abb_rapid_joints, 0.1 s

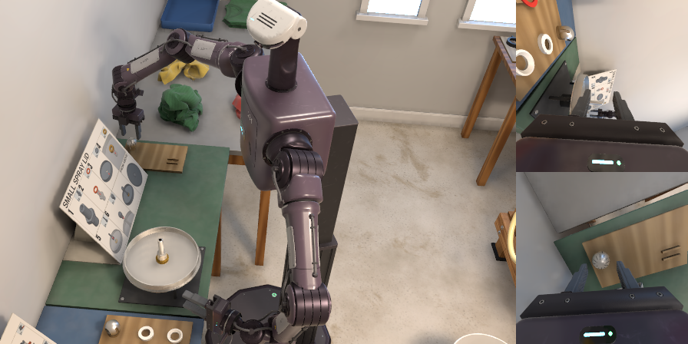R joints 71 59 -121 44 -46 24 31, 433 -608 91, 0 0 -100, -84 55 0, 54. L joints 17 61 -105 85 72 31 -27, 347 226 161, 74 -67 0, 0 0 100, 41. Torso joints 935. Base. Camera 440 1072 1476, -22 -69 -69, -97 25 5
T_ROB_R: MoveAbsJ [71.2,58.8,-121.4,44.2,-46.5,24.1,31.1], vmax, fine, tool0;
T_ROB_R: g_MoveTo 53.6;
T_ROB_L: MoveAbsJ [17.0,61.0,-104.8,85.1,71.5,30.6,-26.7], vmax, fine, tool0;
T_ROB_L: g_MoveTo 40.9;
Set_torso [935.0];
Set_base [0.0,0.0,0.0];

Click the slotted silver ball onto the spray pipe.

T_ROB_R: MoveAbsJ [67.0,55.4,-120.8,39.4,-44.0,26.1,32.1], vmax, fine, tool0;
